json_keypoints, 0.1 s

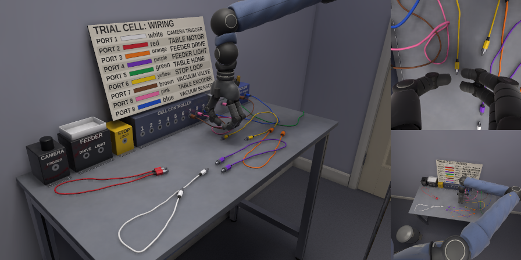R 604 -443 55, 0 -1 -100, -93 36 -1, 17, tips 0 -21 159, 15 19 160, -15 19 160. Camera 329 552 505, 33 -85 -41, -93 -36 0
{"arm": {"points": [603.9, -442.0, 174.9, 621.6, -449.9, 55.0, 586.8, -436.4, 54.8], "thumb": [0.0, -20.8, 158.9], "index": [15.2, 18.8, 160.1], "middle": [-15.2, 19.2, 160.1]}}

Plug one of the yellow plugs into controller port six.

{"arm": {"points": [604.0, -441.8, 174.9, 621.7, -449.7, 55.0, 586.8, -436.1, 54.8], "thumb": [0.0, -20.7, 158.9], "index": [15.2, 19.1, 160.2], "middle": [-15.2, 19.3, 160.0]}}
